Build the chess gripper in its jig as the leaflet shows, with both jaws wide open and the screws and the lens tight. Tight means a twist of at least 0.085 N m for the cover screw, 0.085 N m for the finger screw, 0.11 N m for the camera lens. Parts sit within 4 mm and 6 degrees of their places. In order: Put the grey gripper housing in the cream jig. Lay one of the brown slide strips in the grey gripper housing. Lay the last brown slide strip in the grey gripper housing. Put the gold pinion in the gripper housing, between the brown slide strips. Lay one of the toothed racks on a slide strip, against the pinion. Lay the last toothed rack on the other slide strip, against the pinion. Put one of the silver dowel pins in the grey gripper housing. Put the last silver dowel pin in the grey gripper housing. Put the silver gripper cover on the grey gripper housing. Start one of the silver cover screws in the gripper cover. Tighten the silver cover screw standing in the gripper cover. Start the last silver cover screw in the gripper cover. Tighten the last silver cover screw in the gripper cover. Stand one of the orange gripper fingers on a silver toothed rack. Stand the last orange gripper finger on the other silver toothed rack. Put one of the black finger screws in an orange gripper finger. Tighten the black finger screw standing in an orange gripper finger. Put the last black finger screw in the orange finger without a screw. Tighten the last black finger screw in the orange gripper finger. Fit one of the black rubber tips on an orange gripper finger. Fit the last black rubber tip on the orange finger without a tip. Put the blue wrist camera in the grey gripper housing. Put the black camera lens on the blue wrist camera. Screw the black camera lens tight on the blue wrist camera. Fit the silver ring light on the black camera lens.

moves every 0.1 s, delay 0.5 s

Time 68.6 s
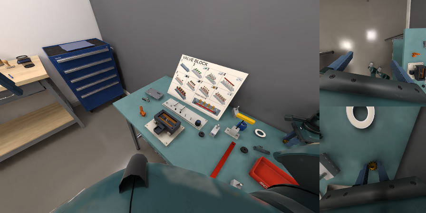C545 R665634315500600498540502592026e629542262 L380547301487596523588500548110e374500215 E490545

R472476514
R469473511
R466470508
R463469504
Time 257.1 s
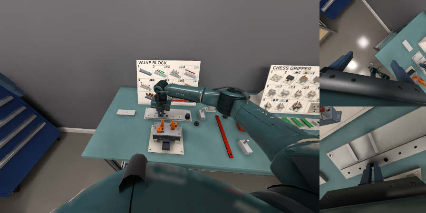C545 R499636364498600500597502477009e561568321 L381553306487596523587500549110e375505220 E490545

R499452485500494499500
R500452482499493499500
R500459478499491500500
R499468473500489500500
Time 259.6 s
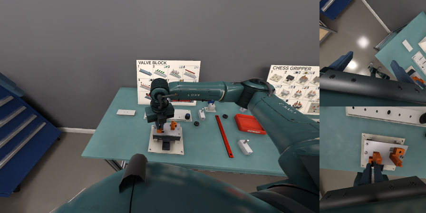C545 R497612326499600498596502529009e574559321 L381553306487596523587500549110e375505220 E490545

R500502500
R500503500500499500500
R499504500
R499504500
R500505500
R500505499
R500505499
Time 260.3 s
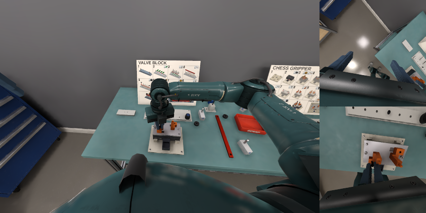C545 R497613326499600498596502529009e574559321 L381553306487596523587500549110e375505220 E490545

R500505499
R500500500
hold
hold
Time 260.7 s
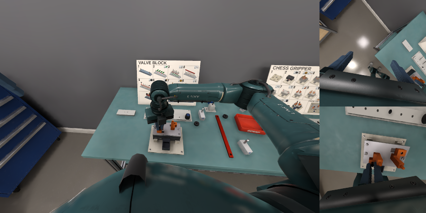C545 R497614326499600498595502530009e573560321 L381553306487596523587500549110e375505220 E490545

hold
hold
hold
hold
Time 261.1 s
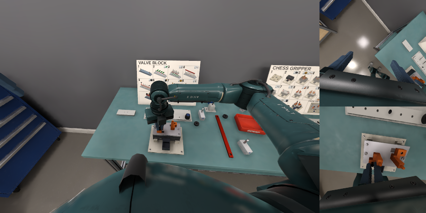C545 R497614326499600499595501530009e573560321 L381553306487596523587500549110e375505220 E490545

R500501500
hold
hold
R500502501
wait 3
R500503500500500500500
R500505500
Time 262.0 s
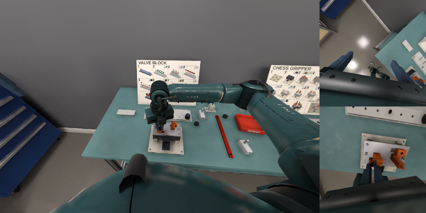C545 R497614326499600499595502530009e573560321 L381553306487596523587500549110e375505220 E490545

R500500500
hold
hold
hold
hold
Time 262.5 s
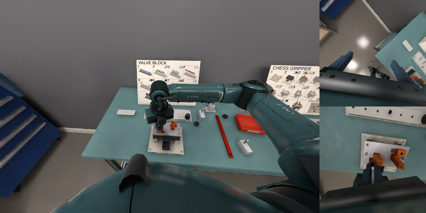C545 R497614326499600499595501530009e573560322 L381553306487596523587500549110e375505220 E490545

hold
hold
R500500500500505500500
R500500500500512500500
R500500500500515500500
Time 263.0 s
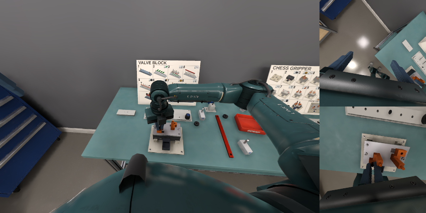C545 R497614326499600499595501530009e573560321 L381553306487596523587500549110e375505220 E490545

R499500500500515500500
R499500500500515500500
R499499500500515500500
R499500500500510500500
R500502500500504500500
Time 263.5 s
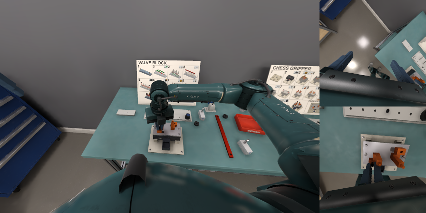C545 R497614326499600499598501522008e573560321 L381553306487596523587500549110e375505220 E490545

R500504500
R500504500
R500504500
R499503500
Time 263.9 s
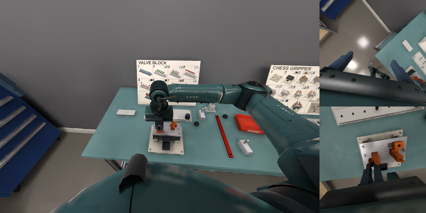C545 R497614326499600499600501502008e573561321 L381553306487596523587500549110e375505220 E490545

hold
R500500500
R500500501
hold
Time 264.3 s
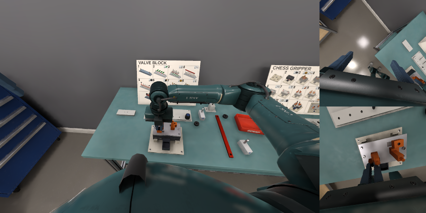C545 R497616326499600499600501495009e573562321 L381553306487596523587500549110e375505220 E490545

hold
hold
hold
R499500501501511500500
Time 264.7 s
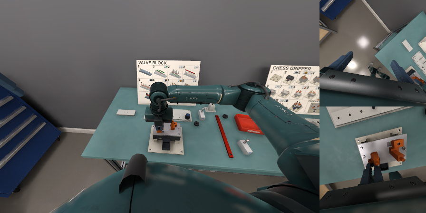C545 R497616326499600499600501496009e573562321 L381553306487596523587500549110e375505220 E490545

R499500501501524500500
R498500501500538501500
R498500501500548501500
R498500501501553500500
R498500501501553500500
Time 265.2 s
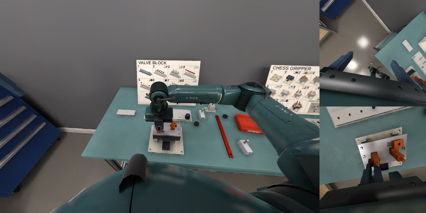C545 R497616327499600499600501494009e573562321 L381553306487596523587500549110e375505220 E490545

R498500502501553501500
R499500502500552501500
R499500501500543501500
R499500501501529500514
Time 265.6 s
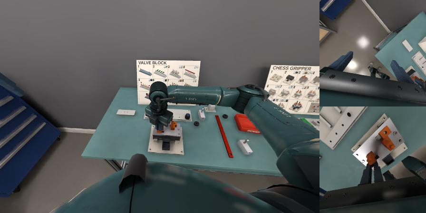C545 R498616327499600500578501438008e572564321 L381553306487596523587500549110e375505220 E490545

R499500500501504500507
R500500499500480500500
R501500498500459500500
R501500498500446500500
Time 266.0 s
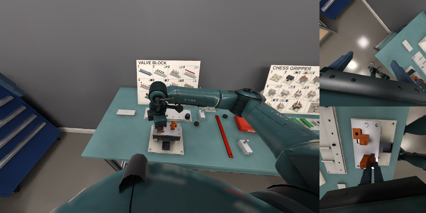C545 R499616327499600501513501401008e572567320 L381553306487596523587500549110e375505220 E490545

R501500499500441500500
R501500499500441500500
R501500499500440500500
R502500499500442500500
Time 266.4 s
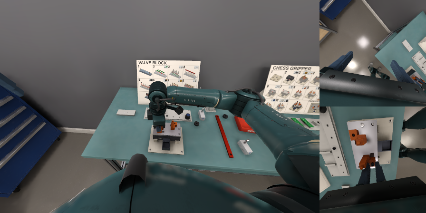C545 R499616327499600501519502402015e572567320 L381553306487596523587500549110e375505220 E490545

R501500499499453500500
R501500500499468500485
R500500500500494500500
R500500500500519500500
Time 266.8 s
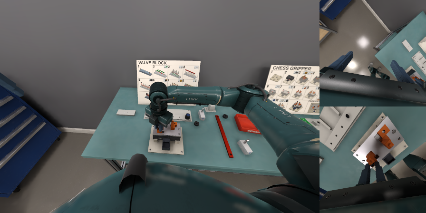C545 R498616327498600500587502451015e573563321 L381553306487596523587500549110e375505220 E490545

R498500500500540500500
R498500500500554500500
R498500501500559500500
R498500501500560500500
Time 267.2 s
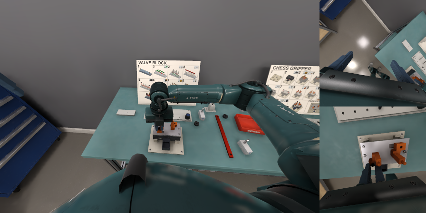C545 R497616326498600499600502508010e573561321 L381553306487596523587500549110e375505220 E490545

R498500501500560500500
R498500502500557500500
R498500501500547501500
R499500501500533501514
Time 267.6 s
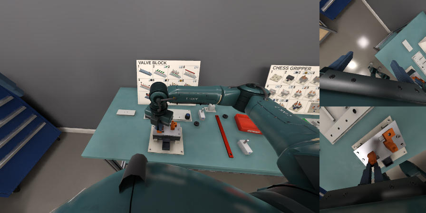C545 R498616327498600500591502458009e573563321 L381553306487596523587500549110e375505220 E490545

R499500500500506501506
R499500500500480500500
R500500499500460500500
R501500499500447500500
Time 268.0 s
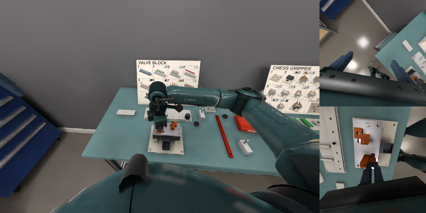C545 R499616327500600501516501401009e571566320 L381553306487596523587500549110e375505220 E490545

R502500499500441500500
R501500499500440500500
R501500499500440500500
R502500500500443500500
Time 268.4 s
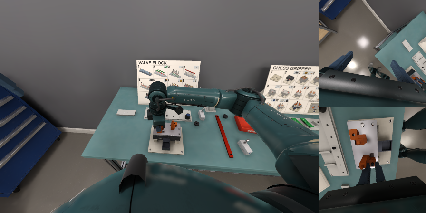C545 R498616327499600501519501402015e572567320 L381553306487596523587500549110e375505220 E490545

R502501499500453500500
R501500500500467500485
R500500500500494500500
R500499500500520500500
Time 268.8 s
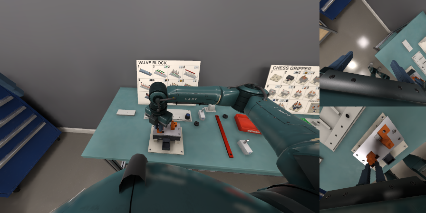C545 R497616327499600500588501452015e572563321 L381553306487596523587500549110e375505220 E490545

R499500500500541500500
R498500500500553500500
R498500501500559500500
R498500501500560501500
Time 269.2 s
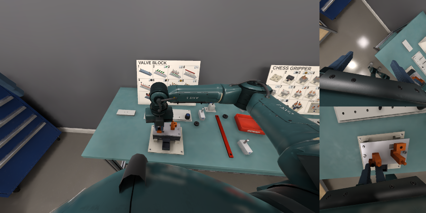C545 R497616326499600499600501509011e573560321 L381553306487596523587500549110e375505220 E490545

R498500501500560501500e498514496
R498500501500557501500
R498500501500548500500
R498500501500535500500
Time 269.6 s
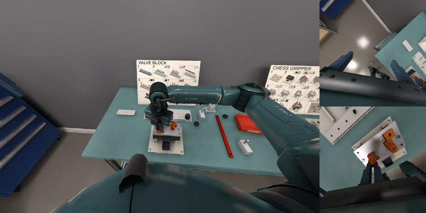C545 R498616327499600500585501448008e573562321 L381553306487596523587500549110e375505220 E490545

R498500501500518501500
R498500501500506501500
hold
hold
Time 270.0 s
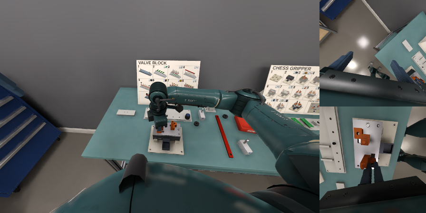C545 R499616326499600501516501401008e572567320 L381553306487596523587500549110e375505220 E490545

R500500500500500500500
hold
hold
hold
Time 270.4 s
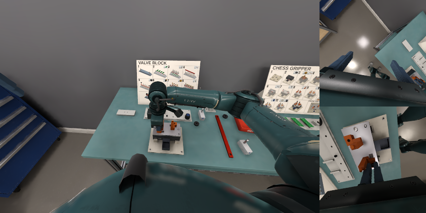C545 R499616326500600501492501400008e571569319 L381553306487596523587500549110e375505220 E490545

R498500500500487501514
R498500500500472501507
R499500499500457501500
R501500498500447500500
R502500498500442500500
R502500499500440500500
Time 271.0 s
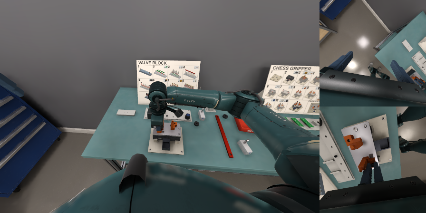C545 R499616326500600501494501400009e571569319 L381553306487596523587500549110e375505220 E490545

R501500499500440500500
R502500499500442500500
R501500500500452500500
R501500500500468500485
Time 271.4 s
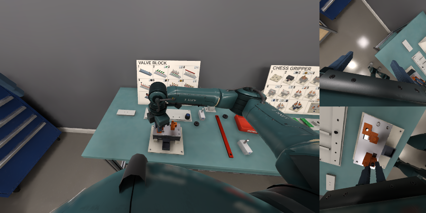C545 R498616327499600501558501418015e572566320 L381553306487596523587500549110e375505220 E490545

R500500500500494500500
R500500500500519500500
R499500500500541500500
R498500501500554500500
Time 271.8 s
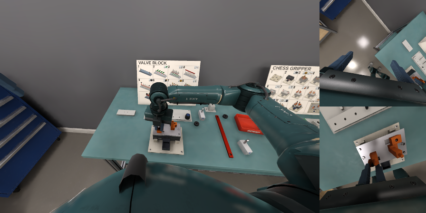C545 R497616326498600500598502482015e573562321 L381553306487596523587500549110e375505220 E490545

R498500501500559500500
R498500501500559500500
R498500501500560500500
R498501501500558501500
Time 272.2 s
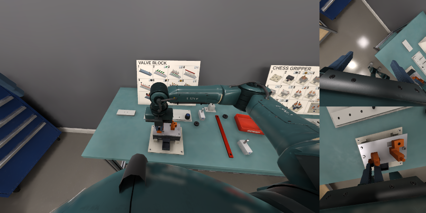C545 R497616326498600500599502488009e573561321 L381553306487596523587500549110e375505220 E490545

R499501501500547501500
R499500501500532501514
R499500501500506500506
R500501500500481500500
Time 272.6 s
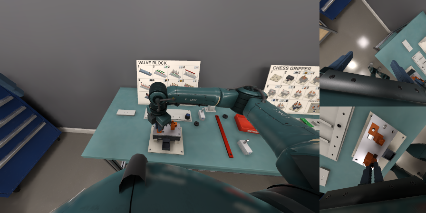C545 R498616327499600501554501416009e572565320 L381553306487596523587500549110e375505220 E490545

R501500499500460500500
R501499499500447500500
R501499499500441500500
R501500498500440500500
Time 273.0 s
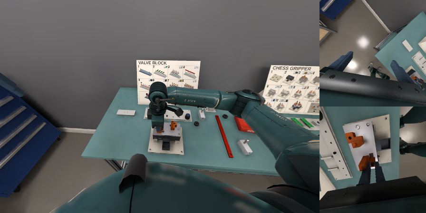C545 R499616326499600502499502400014e572568319 L381553306487596523587500549110e375505220 E490545

R502500499500440500500
R502500499500442500500
R502500499500453500500
R501500500500468500485
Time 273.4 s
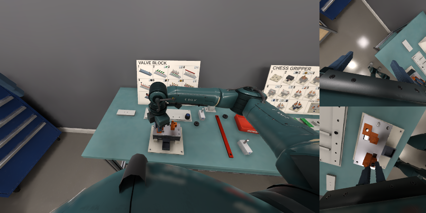C545 R498616327499600501557501418015e572565320 L381553306487596523587500549110e375505220 E490545

R500500500500494500500
R499500500500519500500
R498500500500540500500
R498500501500554500500
